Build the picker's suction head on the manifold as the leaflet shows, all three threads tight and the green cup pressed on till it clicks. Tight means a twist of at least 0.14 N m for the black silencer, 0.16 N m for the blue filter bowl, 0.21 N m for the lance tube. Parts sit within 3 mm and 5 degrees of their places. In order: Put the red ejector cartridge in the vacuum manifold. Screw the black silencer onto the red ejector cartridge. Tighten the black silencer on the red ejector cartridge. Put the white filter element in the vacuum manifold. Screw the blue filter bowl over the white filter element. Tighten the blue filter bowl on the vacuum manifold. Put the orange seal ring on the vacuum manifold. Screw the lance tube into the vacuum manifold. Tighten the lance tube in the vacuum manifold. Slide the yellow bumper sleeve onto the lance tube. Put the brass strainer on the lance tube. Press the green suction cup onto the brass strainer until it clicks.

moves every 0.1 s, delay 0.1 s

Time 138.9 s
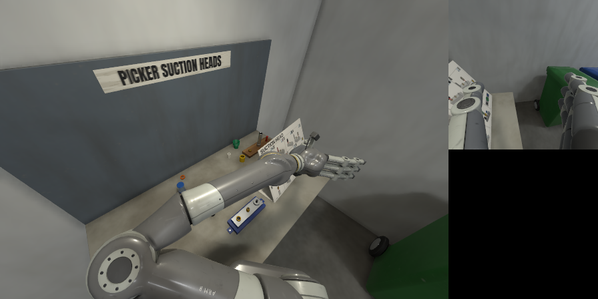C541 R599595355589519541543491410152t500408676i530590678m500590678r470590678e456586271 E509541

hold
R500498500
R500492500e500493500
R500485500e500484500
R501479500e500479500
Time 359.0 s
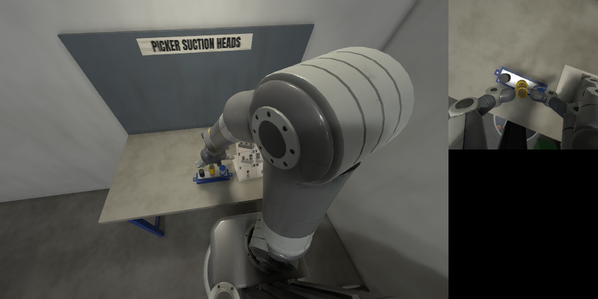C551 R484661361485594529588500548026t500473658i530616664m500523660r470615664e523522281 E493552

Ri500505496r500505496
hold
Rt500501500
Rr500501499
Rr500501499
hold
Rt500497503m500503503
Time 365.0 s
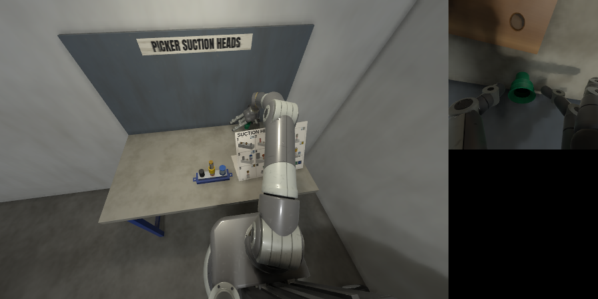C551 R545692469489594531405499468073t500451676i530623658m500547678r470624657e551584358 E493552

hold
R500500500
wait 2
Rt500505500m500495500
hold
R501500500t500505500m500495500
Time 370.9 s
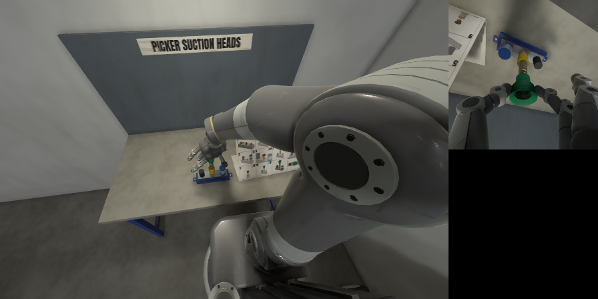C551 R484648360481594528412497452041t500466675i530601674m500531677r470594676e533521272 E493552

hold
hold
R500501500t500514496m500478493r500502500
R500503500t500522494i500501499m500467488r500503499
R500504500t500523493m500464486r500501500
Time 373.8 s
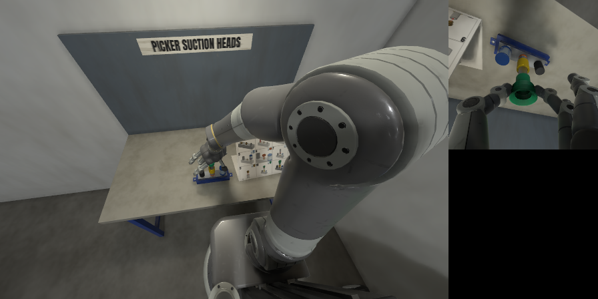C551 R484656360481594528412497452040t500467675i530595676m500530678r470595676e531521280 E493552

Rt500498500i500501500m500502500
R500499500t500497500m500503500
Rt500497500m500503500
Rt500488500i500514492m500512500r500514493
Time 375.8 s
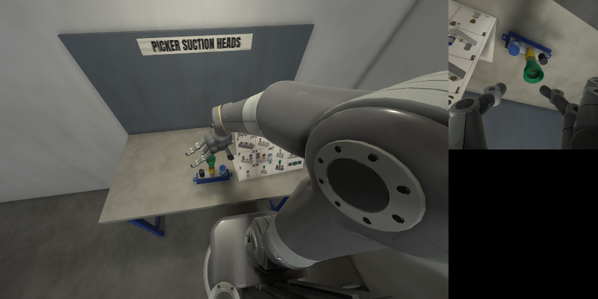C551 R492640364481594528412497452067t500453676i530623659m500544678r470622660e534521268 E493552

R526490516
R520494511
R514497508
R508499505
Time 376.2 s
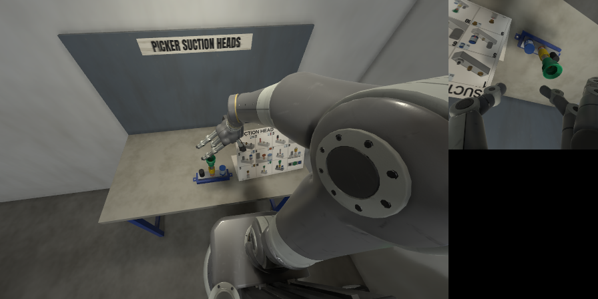C551 R502636370481594528413497452067t500453676i530622659m500544678r470622660e535521268 E493552

hold
R501500500
hold
hold
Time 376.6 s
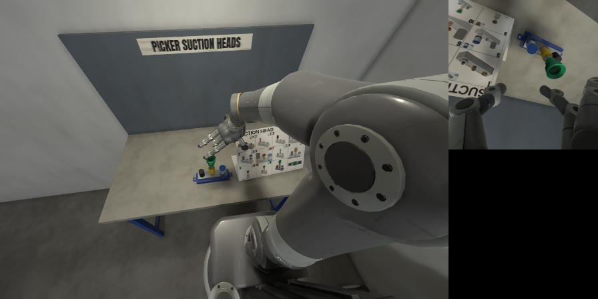C551 R504636371481594528412497452067t500453676i530622659m500544678r470622660e535521269 E493552

hold
hold
hold
hold
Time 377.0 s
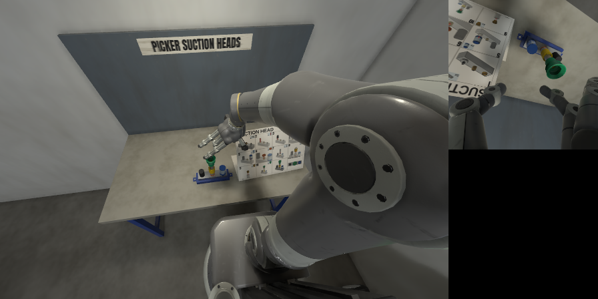C551 R504636371481594528412497452067t500453676i530622659m500544678r470622660e535521269 E493552

hold
hold
hold
hold
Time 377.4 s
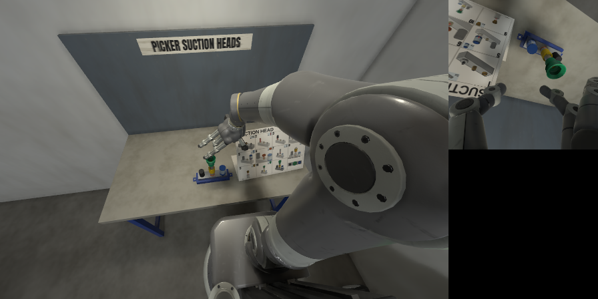C551 R504636371481594528412497452067t500453676i530622659m500544678r470622660e535521269 E493552

done
